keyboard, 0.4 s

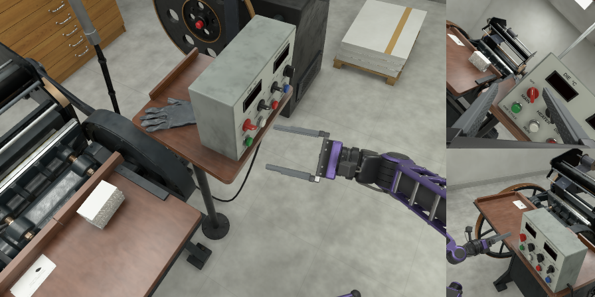R 71 576 390, -94 6 34, 23 -62 75, 80. Camera 1764, -7 82 56, 100 8 0

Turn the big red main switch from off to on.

> a13 f14 w47 i7 e8
